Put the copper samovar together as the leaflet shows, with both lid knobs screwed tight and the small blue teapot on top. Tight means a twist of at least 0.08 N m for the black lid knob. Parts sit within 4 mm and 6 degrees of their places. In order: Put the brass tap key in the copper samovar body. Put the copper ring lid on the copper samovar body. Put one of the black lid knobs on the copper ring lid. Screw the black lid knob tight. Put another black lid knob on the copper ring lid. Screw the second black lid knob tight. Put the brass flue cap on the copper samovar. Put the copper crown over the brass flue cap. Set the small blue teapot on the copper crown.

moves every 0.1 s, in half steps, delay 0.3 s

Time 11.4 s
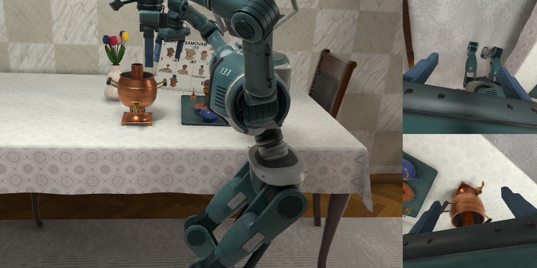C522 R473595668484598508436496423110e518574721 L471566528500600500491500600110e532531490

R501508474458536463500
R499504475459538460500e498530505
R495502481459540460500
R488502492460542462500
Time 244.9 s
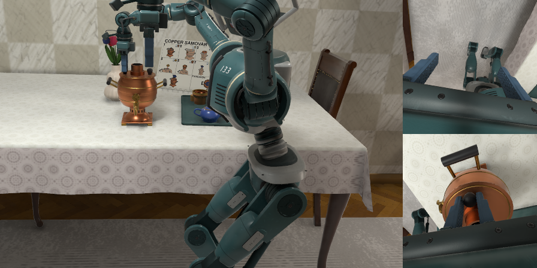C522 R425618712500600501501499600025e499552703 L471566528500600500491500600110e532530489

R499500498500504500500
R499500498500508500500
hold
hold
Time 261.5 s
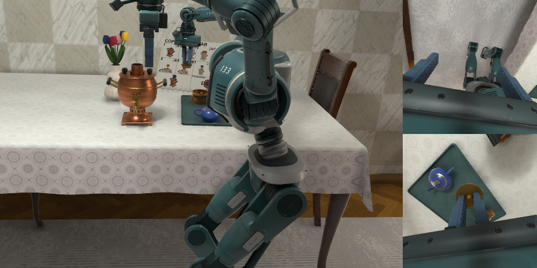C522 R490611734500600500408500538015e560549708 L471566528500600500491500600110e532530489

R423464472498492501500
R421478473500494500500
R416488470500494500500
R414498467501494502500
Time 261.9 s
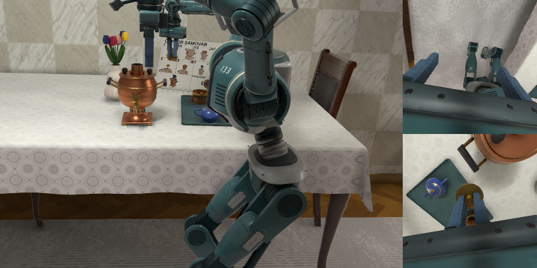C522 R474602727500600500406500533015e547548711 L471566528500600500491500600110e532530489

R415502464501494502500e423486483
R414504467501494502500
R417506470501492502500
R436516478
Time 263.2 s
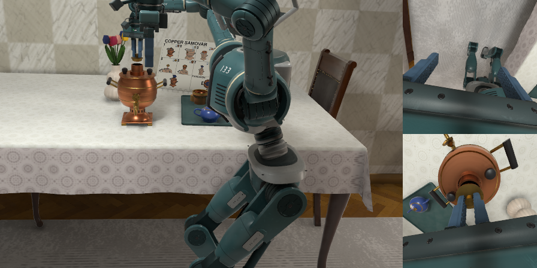C522 R438603714500600501403500525015e513545705 L471566528500600500491500600110e532530489

R499508498
R499508498
R499510498
R500510500
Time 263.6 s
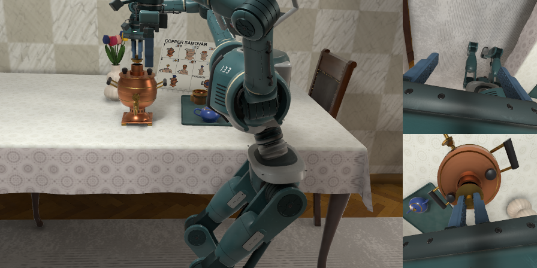C522 R438604714500600501403500525015e513545706 L471566528500600500491500600110e532530489

R500510500
R500508500
R500506500
R500506500
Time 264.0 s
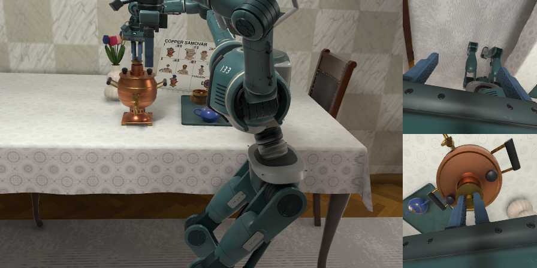C522 R438606714500600501403500525015e513546706 L471566528500600500491500600110e532530489

R499508498
R499510498
R500500500
R499500498
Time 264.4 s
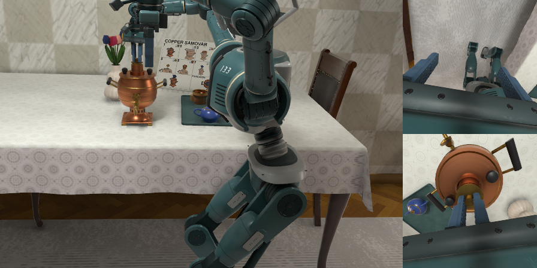C522 R438608714500600501403500525015e513546706 L471566528500600500491500600110e532530489

hold
hold
hold
hold
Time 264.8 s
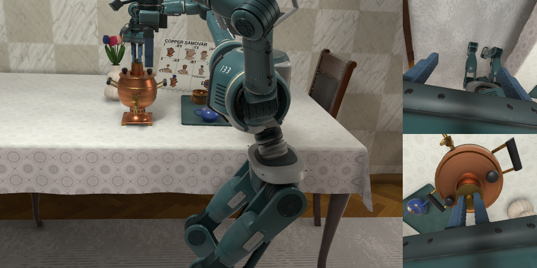C522 R438608714500600501403500525015e513547707 L471566528500600500491500600110e532530489

hold
R501500497498500501500
hold
R502502499
hold
R501504497
R499504498
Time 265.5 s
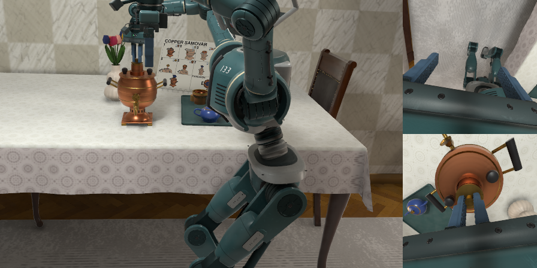C522 R438608714500600501403499525015e513547707 L471566528500600500491500600110e532530489

R499506498
R500506500
hold
R502504499
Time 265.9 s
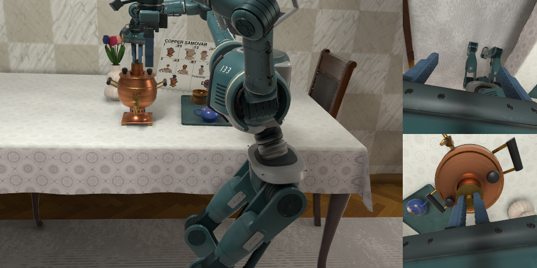C522 R438609714500600500403500525015e513547707 L471566528500600500491500600110e532530489

R500504500
hold
R500504500
hold
hold
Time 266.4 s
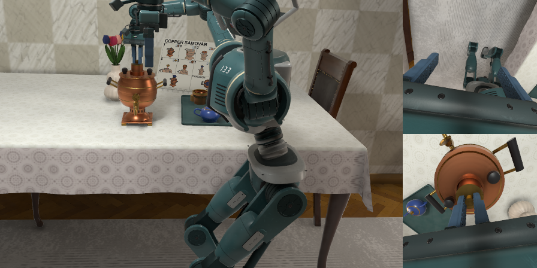C522 R438609714500600500403500525015e513547707 L471566528500600500491500600110e532530489

R498502501
R499500503500500500514
R499498503500500500513
hold
R500500500
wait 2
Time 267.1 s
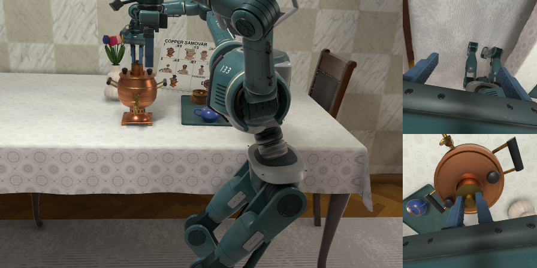C522 R438609714500600500403500525026e513547707 L471566528500600500491500600110e532530489

R505480502
R512462508500500500532
R527456526
R543466544
R559482559
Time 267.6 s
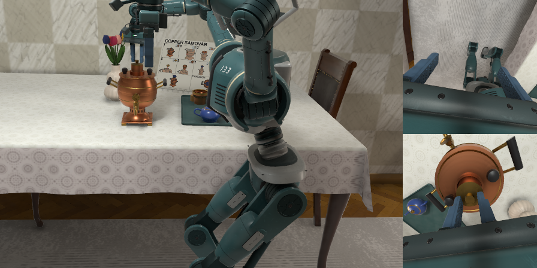C522 R439607714500600500403500525028e513547707 L471566528500600500491500600110e532530489

R566496565500500500540
R567510566500500500540
R562522566499498498538
R561534564
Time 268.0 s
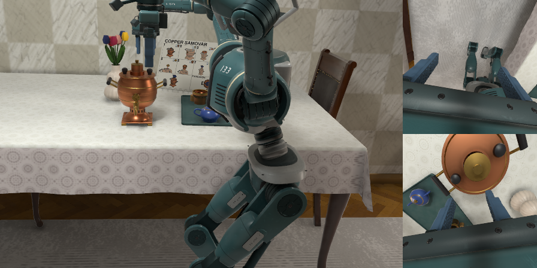C522 R448601724499600500403499525061e521547710 L471566528500600500491500600110e532530489

R561540562501496497500e546522514
R560544560
R558546561502498499500
R556546562500498500500
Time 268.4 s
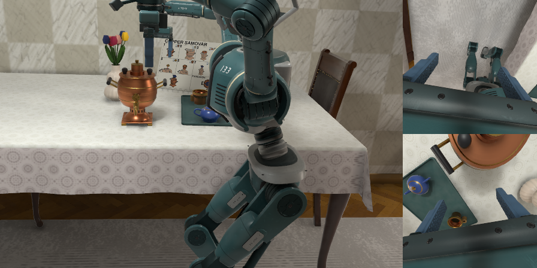C522 R461606737500600499403500524097e532554715 L471566528500600500491500600110e532530489

R556544562
R560542560502498499500
R562542560502496499500
R562540560
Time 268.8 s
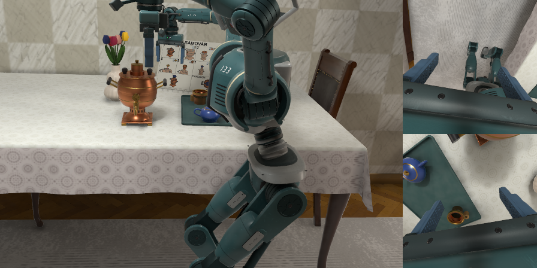C522 R473615750500600499402500522104e541558717 L471566528500600500491500600110e532530489

R561542558500498500500
R564544559499498498500
R564544561499496498500
R564542559
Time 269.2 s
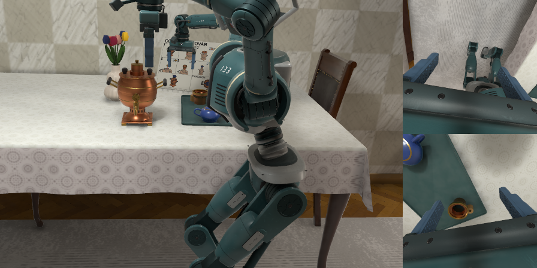C522 R486624762499600500402500520104e546561718 L471566528500600500491500600110e532530489

R558540557502498499500
R554544556502498499500
R550552556
R544564547
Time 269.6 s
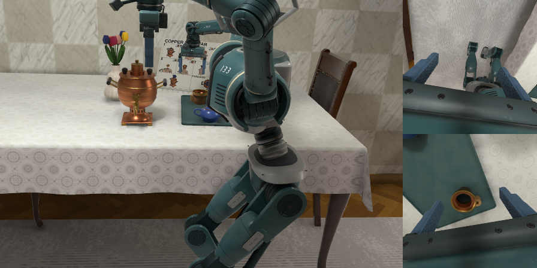C522 R499633774500600499402500518104e549565719 L471566528500600500491500600110e532530489

R538568537
R524560523
R513546510
R505526502
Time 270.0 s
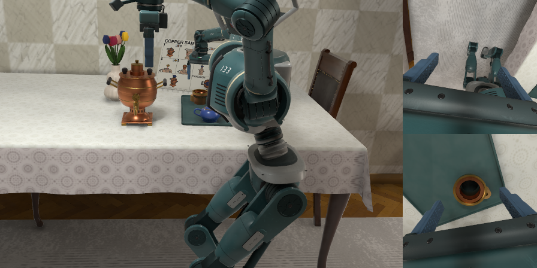C522 R509645785500600499401500517104e547572722 L471566528500600500491500600110e532530489

hold
R500500500
hold
hold
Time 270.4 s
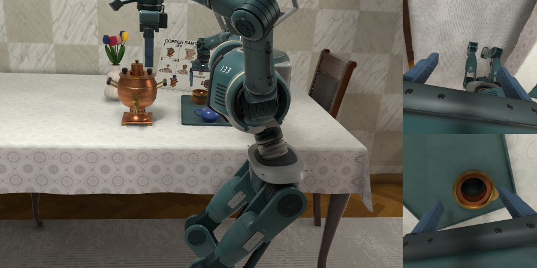C522 R512653787500600500401500517104e545576723 L471566528500600500491500600110e532530489

R496504501
R494510502
R493516503500498500500
R491520504
R493520503
R496520501
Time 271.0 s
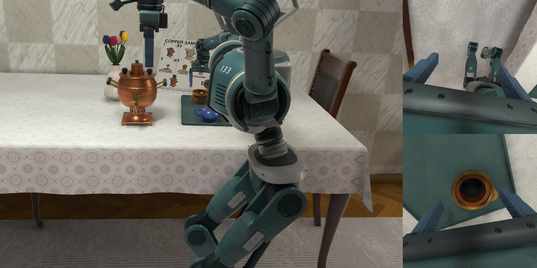C522 R511654787500600500401500517104e544577724 L471566528500600500491500600110e532530489

R499520503
R501520502
R499520503
R499518503
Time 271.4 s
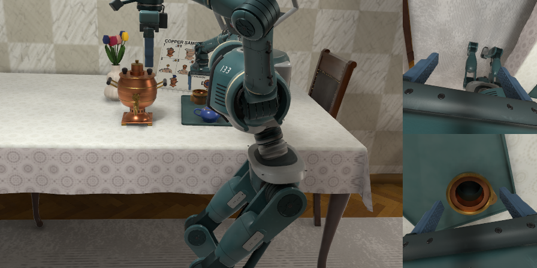C522 R510659788500600500401500516104e542580724 L471566528500600500491500600110e532530489

R498516501
R499512498
hold
R500502500
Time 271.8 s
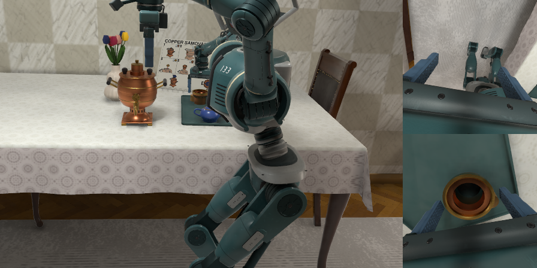C522 R510662788500600500401500516104e540582725 L471566528500600500491500600110e532530489

hold
hold
R500500500500500500494
hold
hold
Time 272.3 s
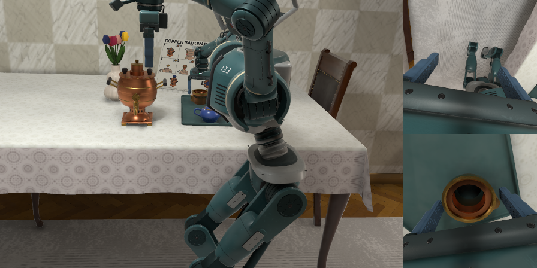C522 R510664788500600500401500516104e540582725 L471566528500600500491500600110e532530489

R500500500500500500494
hold
R500500500500500500494
hold
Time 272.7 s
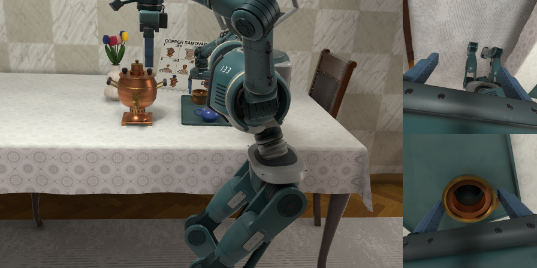C522 R510664788500600500401500516093e540582725 L471566528500600500491500600110e532530489

R500500500500500500494
hold
hold
hold
